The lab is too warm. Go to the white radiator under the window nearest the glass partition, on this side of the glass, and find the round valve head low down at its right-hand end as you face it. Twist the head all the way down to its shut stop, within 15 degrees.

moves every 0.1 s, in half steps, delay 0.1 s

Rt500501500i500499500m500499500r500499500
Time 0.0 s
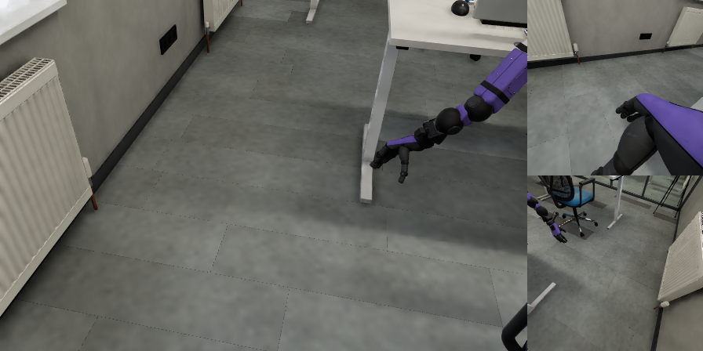C540 R598714515468586460445518582093t515490622i521603619m504605623r487605619l472601598e685605526

R512496510499494502500t500509500i500492502m500491500r500491500l500494503
R533490524499486504500t500512500i500490503m500488500r500488500l500492504
R555486539498478508500t500511500m500488500r500489500l500492504
R567482540499472510500t500510500i500492502m500495500r500491500l501494503
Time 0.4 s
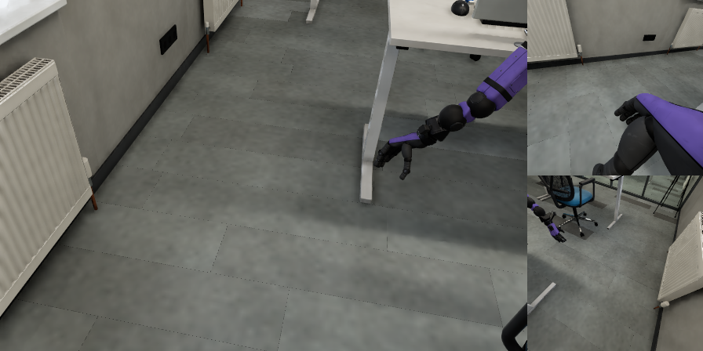C540 R602713518470585458440518578081t515499622i521596621m504596623r488596620l472595602e690605528

R565478533499472512500t500504500i500497501m500495500r500496500l501495502
R560480523497474510500t500503500i500495501m500496500r500497500l500497501
R551484517497476510500t500498500i500499500m500499500l500498501
R544484513498478508500t500509500i500494501m500498500
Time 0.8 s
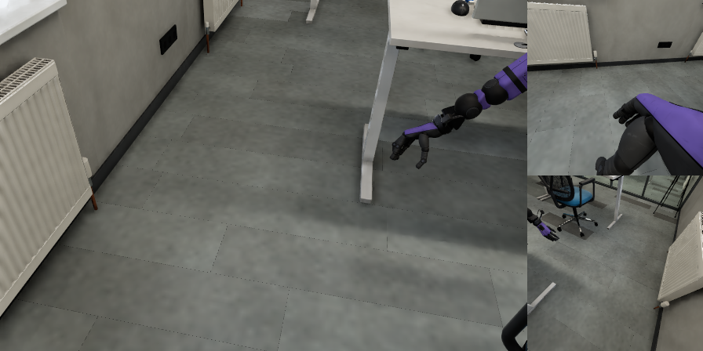C540 R615709525473583451425514565069t515506622i521590623m504589623r488590620l472590604e709605530

R541484510498480508500t500502500i500499500
R540486507498480508500t500508500i500495501m500496500
R538488507498480508500t500497500i500501500m500499500
R533486507498480508500
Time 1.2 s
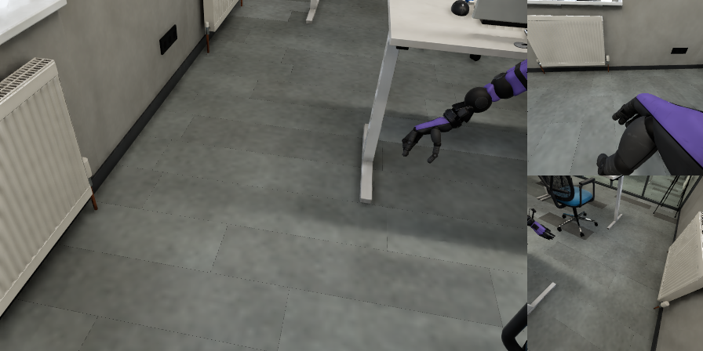C540 R624706527475581447416510553061t515511622i521586623m504587623r488589620l472589604e713604521

R531484507498480508500
R531484507498478508500m500501500
R533484509498476508500i500501500
R532482511497476510500
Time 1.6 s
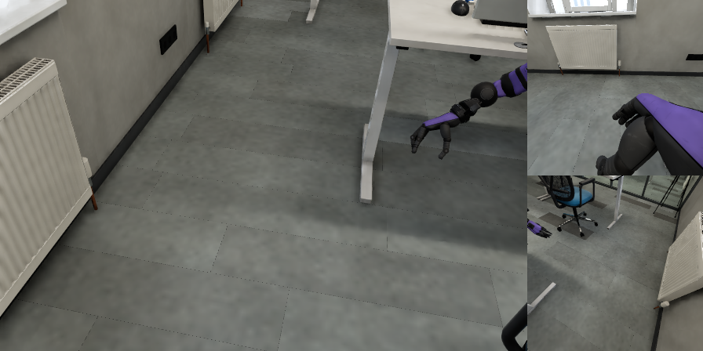C540 R631702528479579443409505540066t515507622i521587623m504588623r488589620l472589604e707604515

R532482511498476508500
R528484510498478508500
R517492507
hold
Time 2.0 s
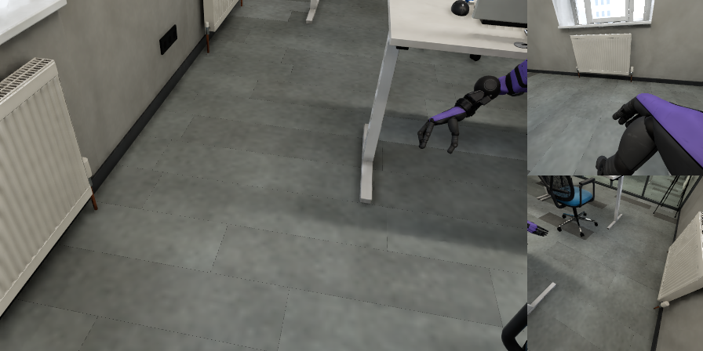C540 R637699530483578440404500527066t515507622i521588623m504588623r488589620l472589604e699605517

R501500498
hold
hold
B502500500
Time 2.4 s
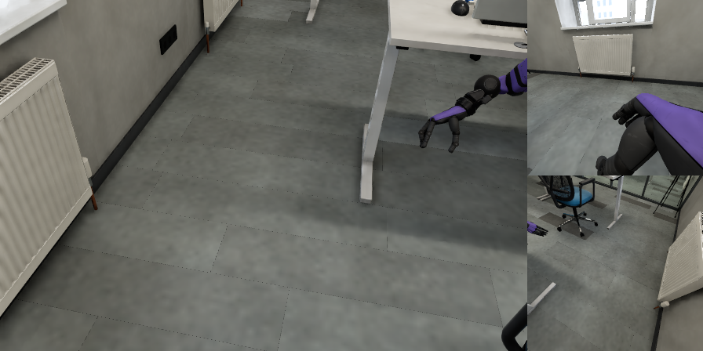C540 R638699531484578439403500525066t515507622i521588623m504588623r488589620l472589604e699605518

B506500500
B511500500
B516500500
B521500500
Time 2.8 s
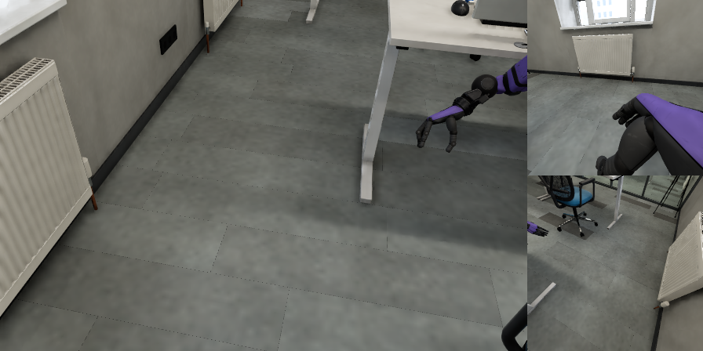C540 R635699531484578439403500525066t515507622i521588623m504588623r488589620l472589604e697605519

B525500500
B529500500
B533500500
B537500500
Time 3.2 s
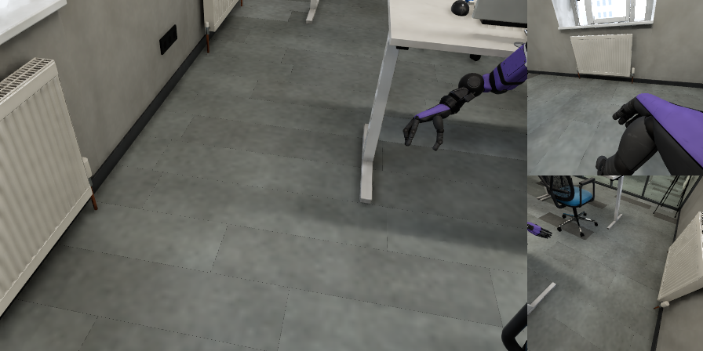C540 R625699533484578439403500526066t515507622i521588623m504588623r488589620l472589604e687605521

B541500500
B545500500
B548500500
B552500500
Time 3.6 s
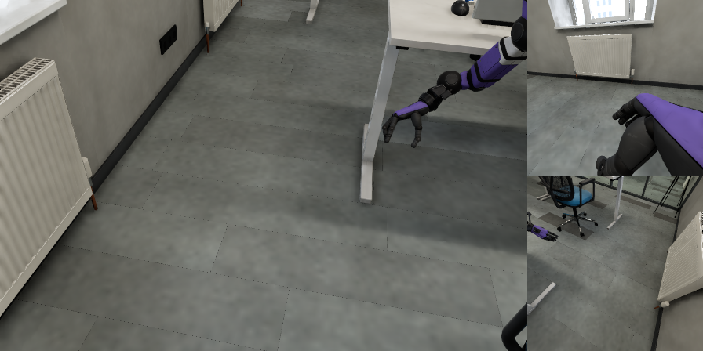C540 R611699536484578439403500526066t515507622i521588623m504588623r488589620l472589604e671605524

B556500500
B559500499
B562500499
B564500500
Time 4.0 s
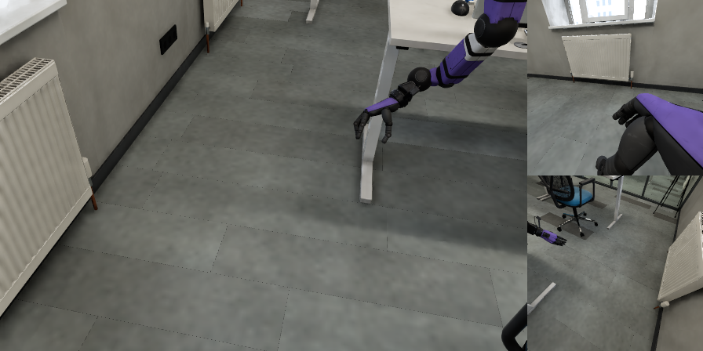C540 R585699541484578439403500526066t515507622i521588623m504588623r488589620l472589604e649605529

B567500500
B570500500
B572500500
B574500500
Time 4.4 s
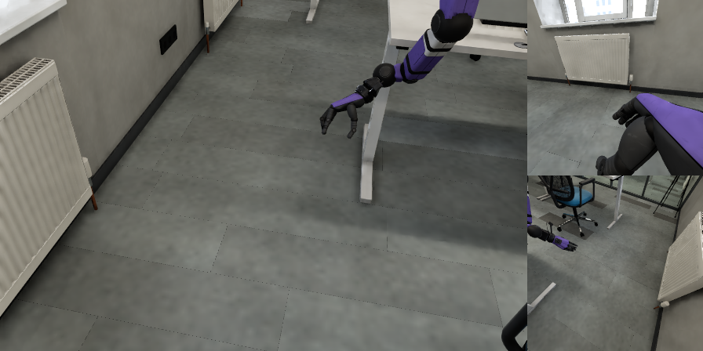C540 R562699546484578439403500526066t515507622i521588623m504588623r488589620l472589604e622605534

B575500500
B577500500
B578500500
B579500499
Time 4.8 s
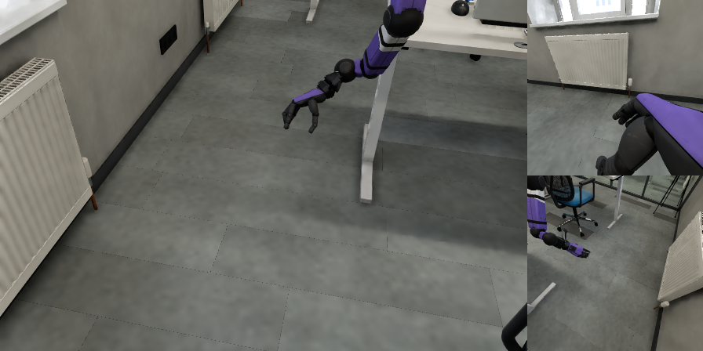C540 R528699553484578439403500526066t515507622i521588623m504588623r488589620l472589604e592605540

B580500499
B581500500
B581501500
B581501500
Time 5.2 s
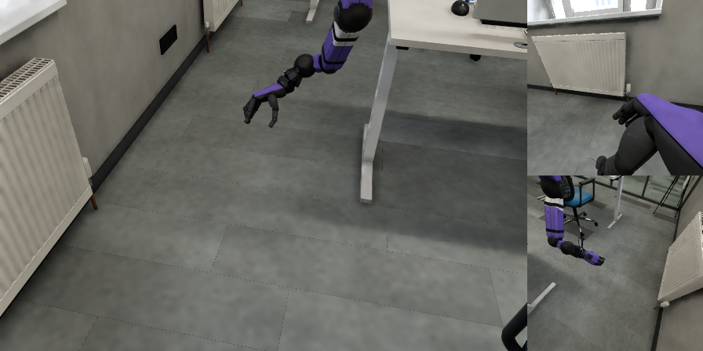C540 R495699560484578439403500526066t515507622i521588623m504588623r488589620l472589604e560605547

B580500500
B580500500
B579500500
B578500500
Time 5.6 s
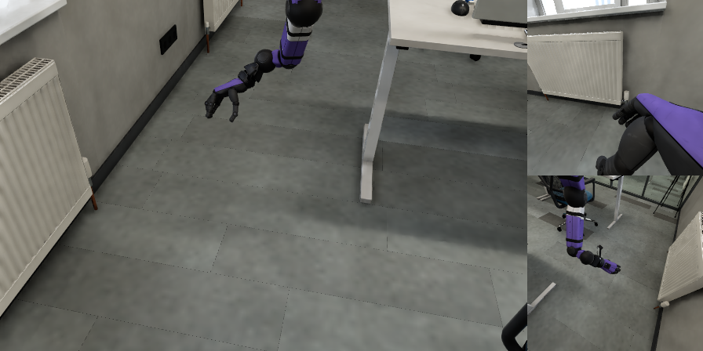C540 R467699566484578439403500526066t515507622i521588623m504588623r488589620l472589604e528605553

B576500500
B575500499
B573500499
B571501500
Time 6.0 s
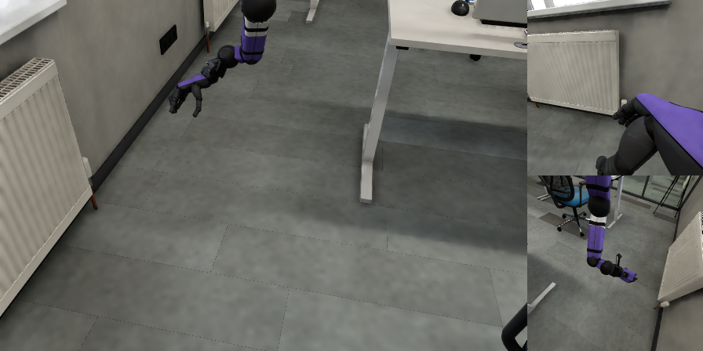C540 R433699573483578439403500526066t515507622i521588623m504588623r488589620l472589604e497605560

B569501500
B567500500
B564500500
B560500500
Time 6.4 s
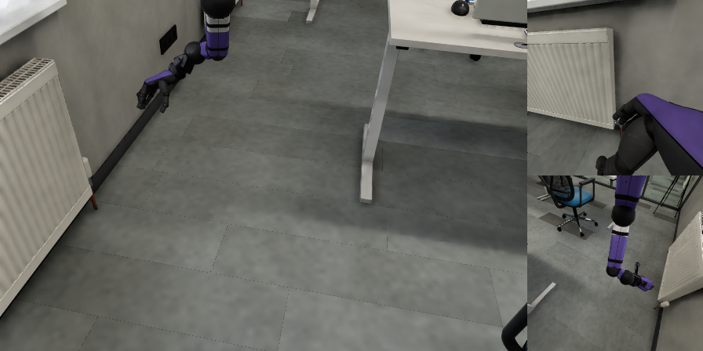C540 R405699578483578439403500526066t515507622i521588623m504588623r488589620l472589604e469605565

B557500500
B554500500
B551500500
B548500500
